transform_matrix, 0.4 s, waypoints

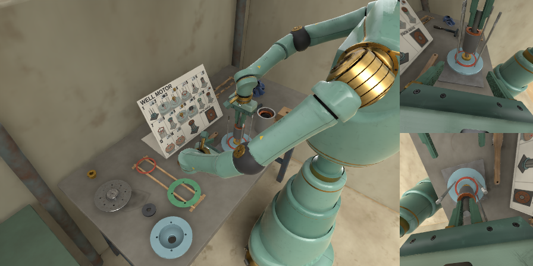R 379 78 195, 0 1 -100, 100 -4 0, 16. L 389 198 133, -6 -91 -40, -100 7 0, 100. Base. Camera 2 835 952, 44 -56 -70, -79 -61 -1
right matrix: 0.036 0.999 0.001 0.379 0.999 -0.036 0.013 0.078 0.013 0.001 -1.000 0.195; gripper: 0.016
left matrix: -0.026 -0.998 -0.060 0.389 -0.402 0.066 -0.913 0.198 0.915 0.001 -0.403 0.133; gripper: 0.100
base: 0.000 0.000 0.000

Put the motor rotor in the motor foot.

right matrix: 0.036 0.999 0.002 0.379 0.999 -0.036 0.015 0.079 0.015 0.001 -1.000 0.192; gripper: 0.000
left matrix: -0.026 -0.998 -0.060 0.389 -0.402 0.066 -0.913 0.198 0.915 0.000 -0.403 0.133
